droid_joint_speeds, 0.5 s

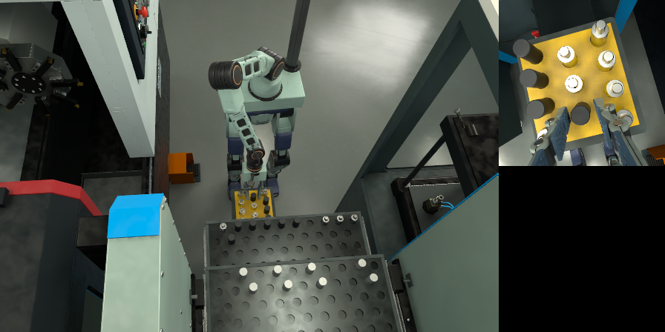R joints 44 49 30 131 -123 20 99, 427 -97 63, 26 -2 -97, -5 -100 0, 38. Torso joints 455. Base. Camera 1144 -276 1723, -46 10 -88, 13 99 4

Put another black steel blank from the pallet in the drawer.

[0.00, 0.01, 0.00, 0.00, -0.01, 0.01, 0.01, 0.76, 0.000, 0.000, 0.000, 0.000]
